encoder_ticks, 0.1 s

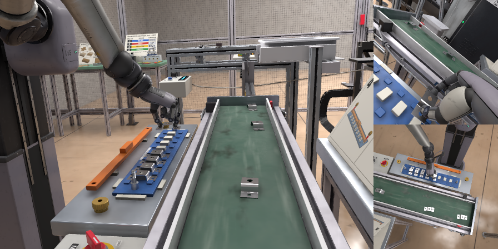R joints 130 39 14 132 8 30 -36, 425 -109 921, -1 28 -96, 100 6 0, 15, tips 13 20 104, 13 58 105, 5 37 53, -8 36 47. Torso joints 829. Base. Camera 609 -908 1138, -16 95 -26, 99 15 -5
3531,2493,2210,3546,2134,2393,1634,15,13,20,104,13,58,105,5,37,53,-8,36,47,829,0,0,2048

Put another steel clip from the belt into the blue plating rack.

3448,2547,2218,3564,2089,2480,1638,0,14,33,101,14,45,102,5,37,53,-8,37,47,829,0,0,2048
